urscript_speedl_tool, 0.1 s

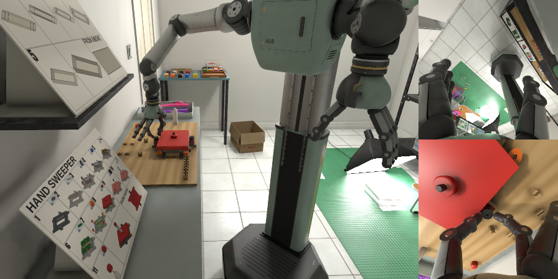R -257 516 1214, 0 100 0, -68 0 -73, 20, tips 0 -20 145, 23 103 129, 0 18 147, -23 103 129. L 295 242 515, 0 100 0, -72 0 69, 126, tips 0 76 145, 23 -74 147, 0 -74 147, -23 -74 147. Base. Camera 1400, 0 41 91, 100 0 0

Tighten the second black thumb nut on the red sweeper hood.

speedl(in_tool([0.000, 0.004, -0.003, -0.21, -0.03, -1.85]), a=5) # right
rq_move(187) # right
set_thumb([0.000, 0.022, 0.000]) # right
set_index([0.000, 0.000, 0.000]) # right
set_middle([0.000, 0.000, 0.000]) # right
set_ring([0.000, 0.000, 0.000]) # right
speedl(in_tool([0.001, -0.003, 0.002, 0.00, 0.00, 0.00]), a=5) # left
rq_move(0) # left
set_thumb([0.000, 0.000, 0.000]) # left
set_index([0.000, 0.000, 0.000]) # left
set_middle([0.000, 0.000, 0.000]) # left
set_ring([0.000, 0.000, 0.000]) # left
set_base([0.000, 0.000, 0.00])
